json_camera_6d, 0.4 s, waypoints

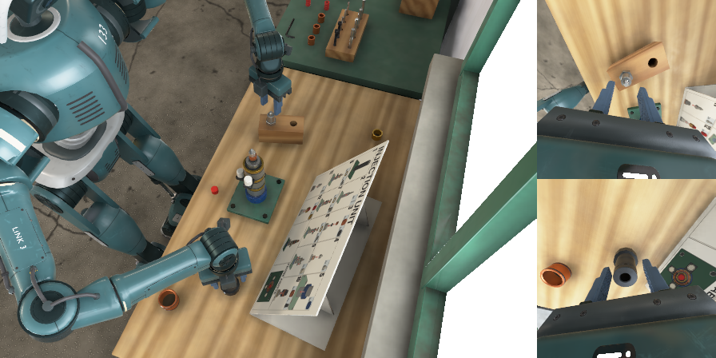R -93 239 1001, 2 52 86, 97 -23 12, 55. L 7 -203 1165, 3 51 86, 70 60 -38, 41. Base. Camera 1032, -2 -51 -86
{"right": {"position": [-0.093, 0.239, 1.001], "rotation": [-0.257, -0.826, 0.502, 0.966, -0.230, 0.117], "gripper": 0.055}, "left": {"position": [0.007, -0.203, 1.165], "rotation": [0.710, -0.616, 0.342, 0.704, 0.602, -0.378], "gripper": 0.041}, "base": [0.000, 0.000, 0.000]}

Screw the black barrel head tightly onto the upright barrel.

{"right": {"position": [-0.095, 0.238, 1.002], "rotation": [-0.257, -0.826, 0.502, 0.966, -0.230, 0.116], "gripper": 0.055}, "left": {"position": [0.006, -0.203, 1.165], "rotation": [0.710, -0.616, 0.342, 0.704, 0.602, -0.378], "gripper": 0.041}, "base": [0.000, 0.000, 0.000]}
